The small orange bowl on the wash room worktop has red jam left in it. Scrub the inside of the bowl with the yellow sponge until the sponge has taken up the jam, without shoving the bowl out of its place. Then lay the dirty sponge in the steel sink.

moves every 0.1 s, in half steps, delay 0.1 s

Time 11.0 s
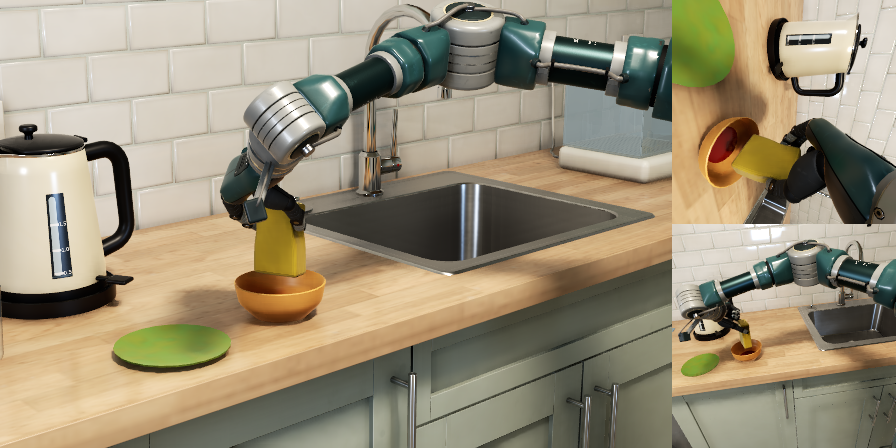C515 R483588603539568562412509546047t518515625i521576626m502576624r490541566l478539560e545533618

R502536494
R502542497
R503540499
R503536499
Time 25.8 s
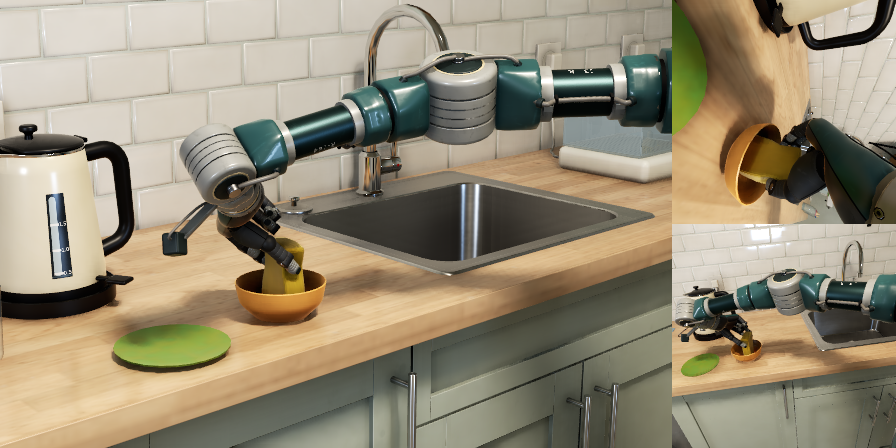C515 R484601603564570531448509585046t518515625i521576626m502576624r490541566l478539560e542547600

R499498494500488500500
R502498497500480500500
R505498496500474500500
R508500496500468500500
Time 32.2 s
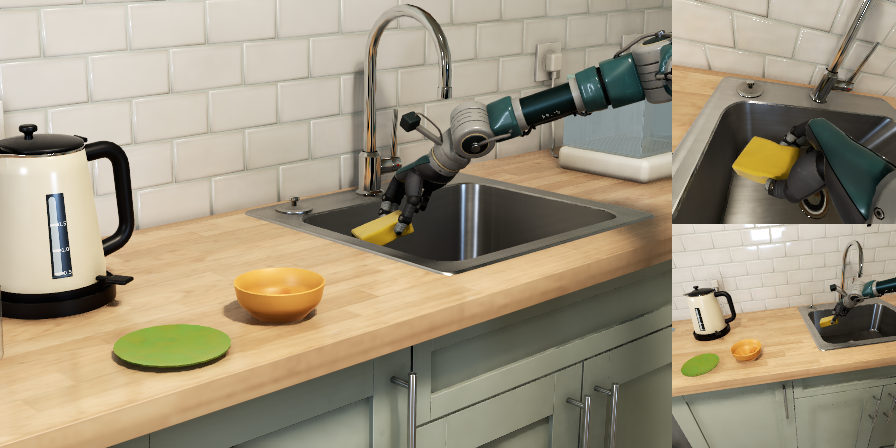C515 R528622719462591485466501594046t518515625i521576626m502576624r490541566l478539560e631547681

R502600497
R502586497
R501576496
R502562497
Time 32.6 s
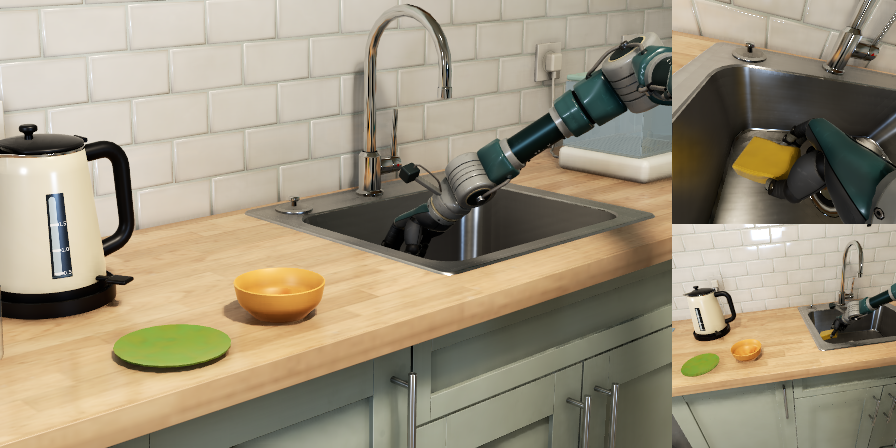C515 R528642719462591485466501594046t518515625i521576626m502576624r490541566l478539560e621550681

R502552497
R501536498
R502526497
R502512497
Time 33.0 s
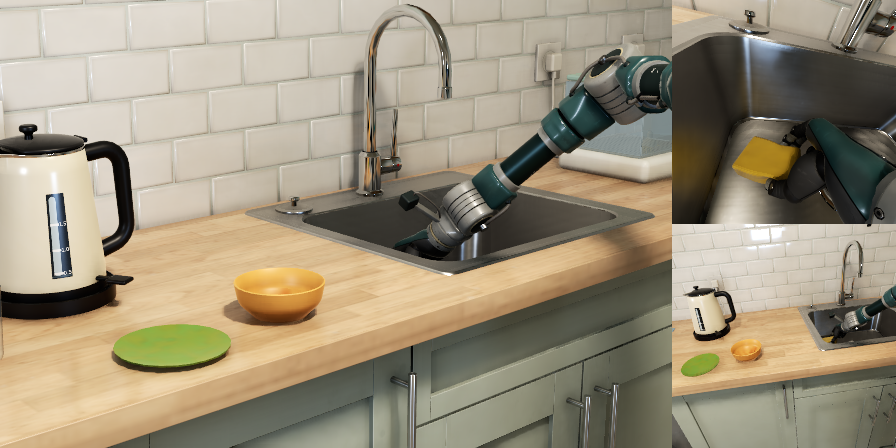C515 R527652719462591486466501594046t518515625i521576626m502576624r490541566l478539560e614554679

R502504497
hold
hold
Rt496499499i503505499m504504501
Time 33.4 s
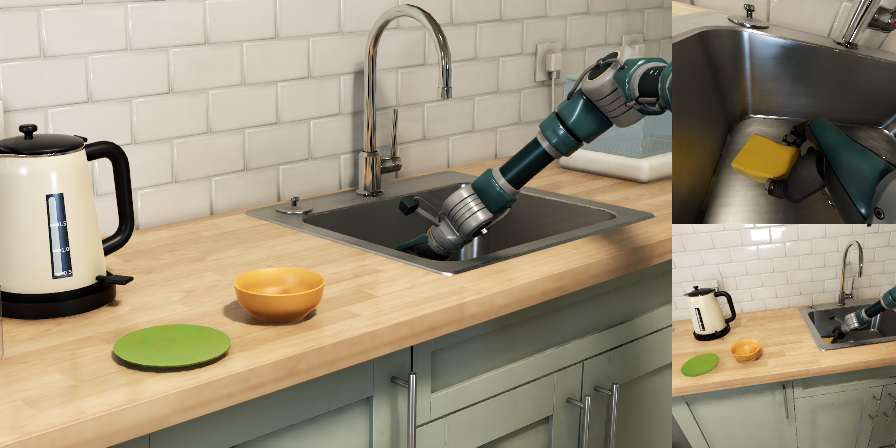C515 R527653719462591486466500594046t518515625i521576626m502576624r490541566l478539560e613555679

Rt496492499i504512499m506511501
Rt496486499i504518499m506518501
Rt498483499i502519498m504520499
Rt500490500i500508500m500510500
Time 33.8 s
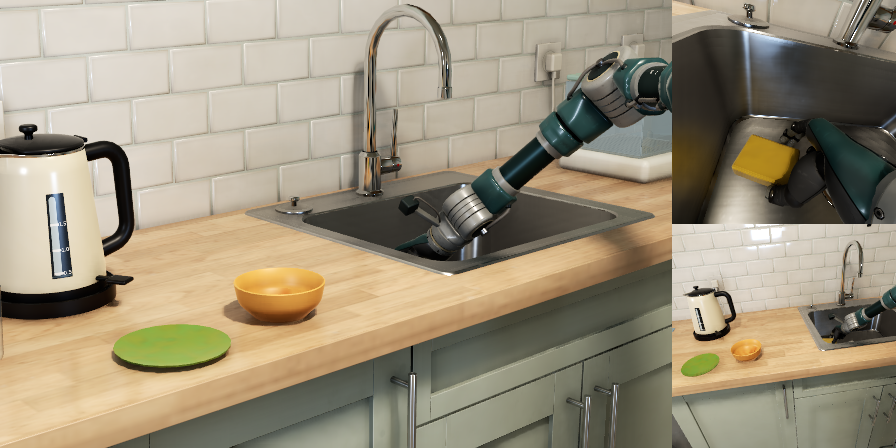C515 R527653719462591486466500594073t514504624i525592625m508591625r490541566l478539560e613555679

Rt501498500i499500500m498501500
R502494497m497496501
R502480497
R502462497m499498500
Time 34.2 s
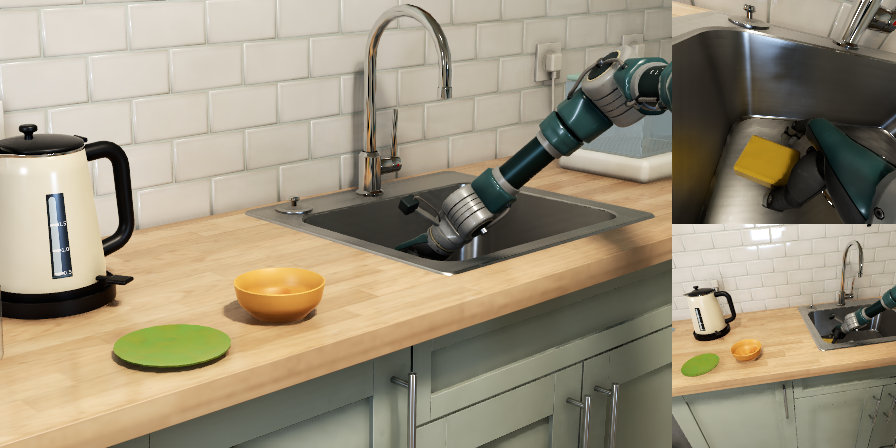C515 R527653719462591486466500594082t515498624i524595625m507596626r490541566l478539560e613555679

R502442497
R503428495
R507414490
R510406485
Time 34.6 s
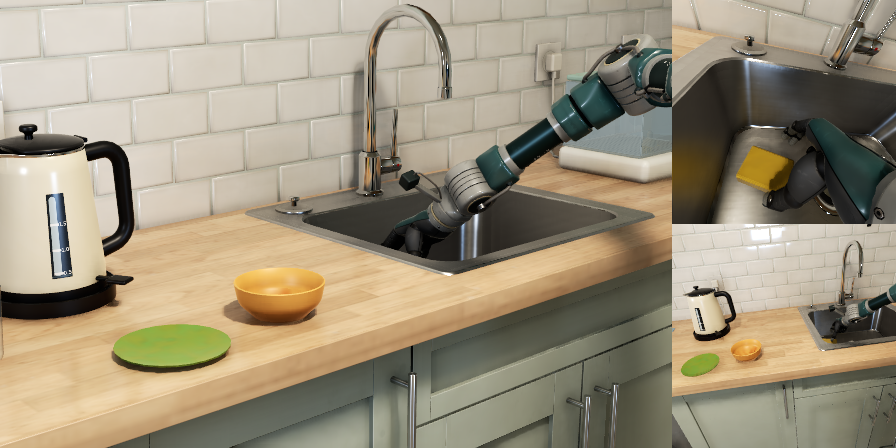C515 R528641718462591486466500594081t515499624i524595625m506594625r490541566l478539560e619551680

R516402480
R519404476
R520410475
R520416475
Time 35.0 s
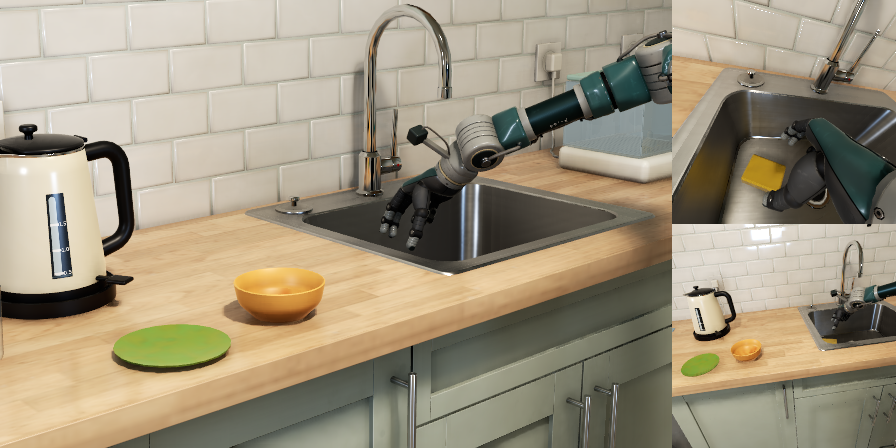C515 R531621715462591486466500594081t515499624i524595625m506594625r490541566l478539560e632547681

R519426476e542504492
R515440481e532508493
R508466488
R503488495
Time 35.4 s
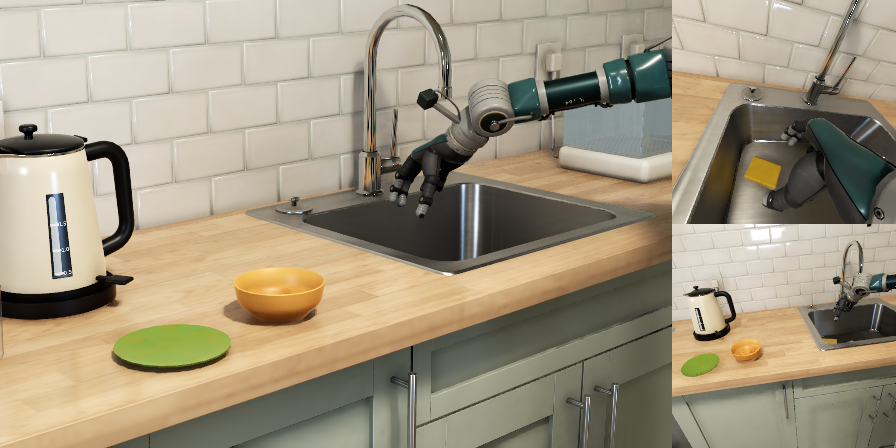C515 R534607711462591486466500594081t515499624i524595625m506594625r490541566l478539560e642547679

hold
R501498498
hold
hold
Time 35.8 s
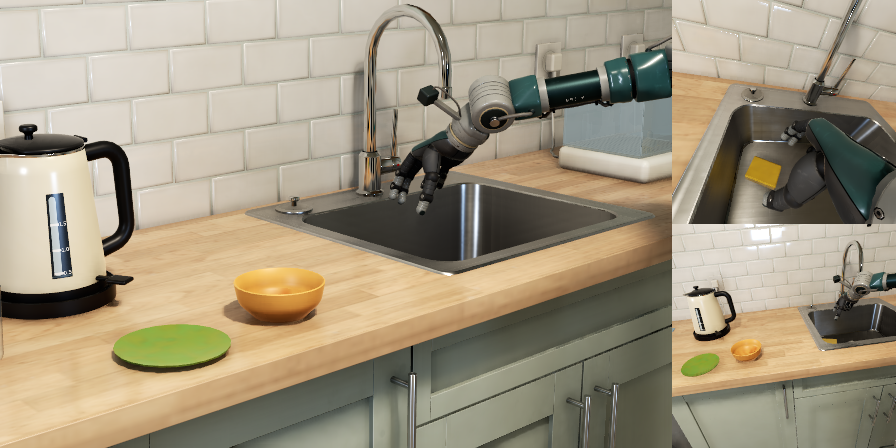C515 R534607711462591486466500594081t515499624i524595625m506594625r490541566l478539560e642548679

hold
hold
hold
hold
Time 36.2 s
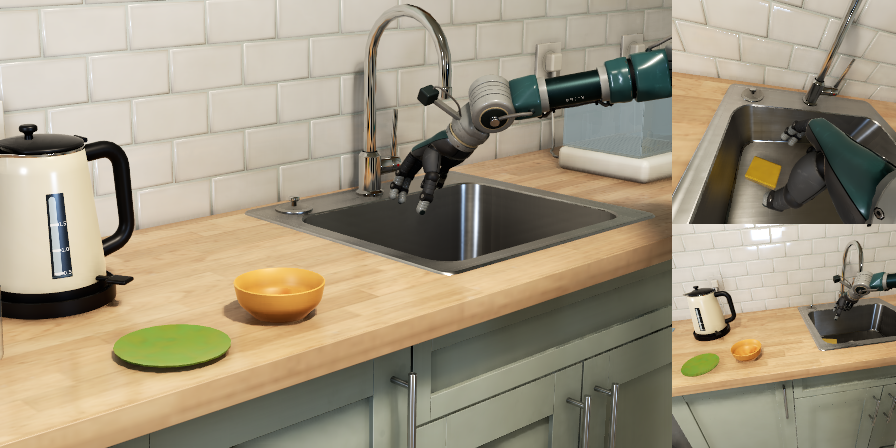C515 R534607711462591486466500594081t515499624i524595625m506594625r490541566l478539560e642547679

hold
hold
hold
hold
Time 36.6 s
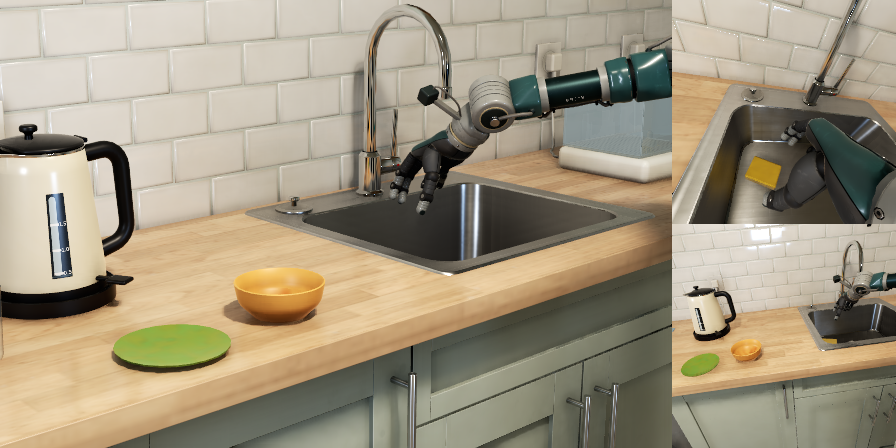C515 R534607711462591486466500594081t515499624i524595625m506594625r490541566l478539560e642547679

hold
hold
